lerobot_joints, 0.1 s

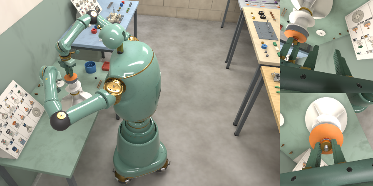R joints 137 8 -115 94 150 -84 28, 462 3 1016, 0 1 -100, -93 37 0, 25. L joints 114 62 -83 122 120 -74 29, 493 163 1073, 37 -52 -77, 81 58 0, 36. Torso joints 248. Base. Camera -220 1118 1992, 13 -72 -69, -98 -19 0
{"right_j1.pos": 137.4, "right_j2.pos": 8.0, "right_j3.pos": -114.9, "right_j4.pos": 94.5, "right_j5.pos": 150.1, "right_j6.pos": -84.4, "right_j7.pos": 28.4, "right_grip.pos": 22, "left_j1.pos": 113.9, "left_j2.pos": 62.1, "left_j3.pos": -82.5, "left_j4.pos": 122.3, "left_j5.pos": 120.0, "left_j6.pos": -74.2, "left_j7.pos": 29.2, "left_grip.pos": 33, "t1.pos": 248.3, "forward.pos": 0.0, "left.pos": 0.0, "turn_left.pos": 0.0}

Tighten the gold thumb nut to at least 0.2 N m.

{"right_j1.pos": 137.9, "right_j2.pos": 7.6, "right_j3.pos": -116.1, "right_j4.pos": 94.3, "right_j5.pos": 151.0, "right_j6.pos": -84.1, "right_j7.pos": 52.5, "right_grip.pos": 0, "left_j1.pos": 113.5, "left_j2.pos": 62.0, "left_j3.pos": -82.7, "left_j4.pos": 122.3, "left_j5.pos": 119.5, "left_j6.pos": -73.9, "left_j7.pos": 29.2, "left_grip.pos": 33, "t1.pos": 250.5, "forward.pos": 0.1, "left.pos": 0.0, "turn_left.pos": 0.0}
